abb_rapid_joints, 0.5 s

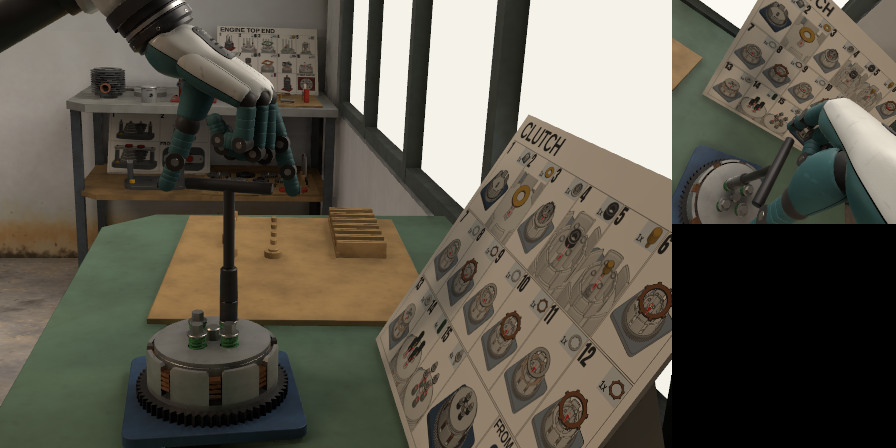R joints 28 11 93 7 -84 6, 569 -309 1015, 0 0 -100, 99 -12 0, 68, tips 16 -10 124, 15 103 125, 6 43 74, -10 40 66, -21 39 59. Torso joints 456. Base. Camera 572 -1003 1175, 13 95 -28, 99 -12 4
MoveAbsJ [28.2,11.0,92.9,6.7,-84.4,6.5], vmax, fine, tool0;
g_MoveTo 68.4;
Set_thumb [15.6,-10.2,123.6];
Set_index [15.4,103.2,124.5];
Set_middle [6.4,43.3,73.9];
Set_ring [-9.5,39.9,66.3];
Set_little [-21.4,38.8,59.4];
Set_torso [456.2];
Set_base [0.0,0.0,0.0];

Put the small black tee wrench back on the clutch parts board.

MoveAbsJ [28.3,9.0,92.4,1.0,-84.4,11.2], vmax, fine, tool0;
g_MoveTo 66.5;
Set_thumb [14.9,-9.0,123.8];
Set_index [15.4,103.7,124.7];
Set_middle [6.4,43.2,73.2];
Set_ring [-9.5,39.9,66.4];
Set_little [-21.1,38.7,59.5];
